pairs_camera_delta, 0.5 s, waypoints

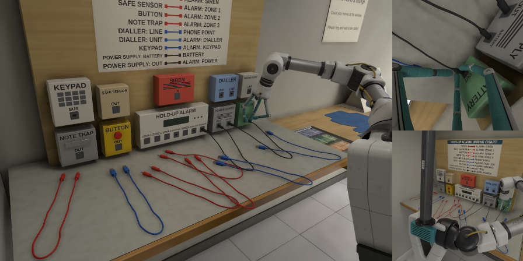R 261 -50 1303, -22 76 61, -52 -62 59, 16, tips 0 -19 167, 12 3 200, -11 4 200. Base. Camera 495, 5 -92 -39

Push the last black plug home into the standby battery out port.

position x=+0 y=+0 z=+0 grip=+7 thumb thumb_x=+0 thumb_y=+0 thumb_z=+0 index index_x=+4 index_y=+5 index_z=-1 middle middle_x=-5 middle_y=+4 middle_z=-1 | base forward=+0 left=+0 turn_left=+0.0
